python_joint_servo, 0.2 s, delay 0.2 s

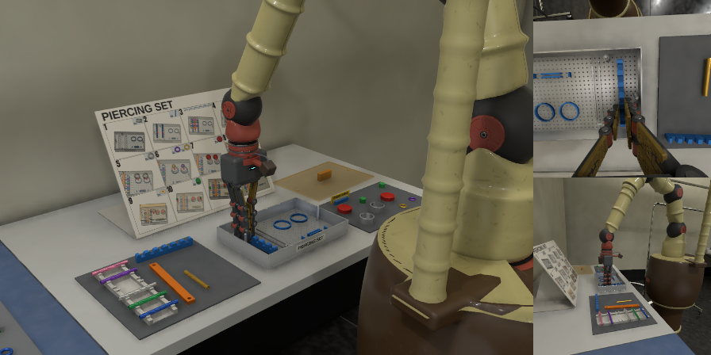R joints -16 19 39 95 -1 28 9, 512 134 34, -3 -2 -100, -14 99 -2, 9. Torso joints 298. Base. Camera -428 726 605, 77 -52 -37, -56 -83 2
arm.servo_j([-0.275, 0.338, 0.685, 1.665, -0.021, 0.485, 0.149])
arm.gripper.move(0.009)
torso.move(0.298)
base.move(0.000, 0.000, 0.000)

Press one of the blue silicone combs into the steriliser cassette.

arm.servo_j([-0.280, 0.344, 0.685, 1.660, -0.021, 0.485, 0.154])
arm.gripper.move(0.000)
